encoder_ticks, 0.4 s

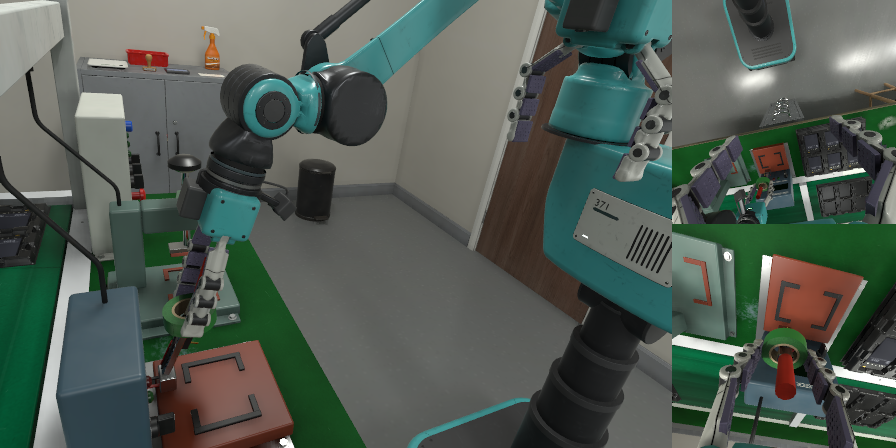R joints -7 75 129 -2 73 8, 799 -92 142, 29 0 -96, 0 100 0, 59. L joints -14 14 131 0 90 14, 453 76 375, 0 0 -100, 0 100 0, 116. Torso joints 305. Camera 857 350 468, -44 -80 -42, -90 43 12
1966,2901,3512,2022,2879,2134,59,1892,2203,3536,2047,3071,2204,116,305

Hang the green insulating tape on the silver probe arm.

1967,2901,3512,2022,2879,2133,96,1892,2203,3536,2047,3071,2204,116,305
